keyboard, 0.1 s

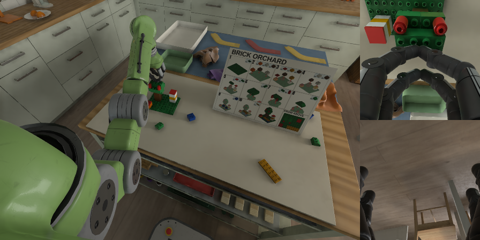R 589 694 -192, 16 98 -13, 63 0 77, 126, tips 18 -74 147, 18 74 147, -18 74 147, -18 -74 147. L -113 500 662, 7 97 22, -95 0 31, 0, tips 18 3 145, 18 -7 145, -18 -4 147, -18 6 146. Base. Head 24 52. Camera 1511, 0 79 62, 100 0 0

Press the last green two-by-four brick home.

L> r1
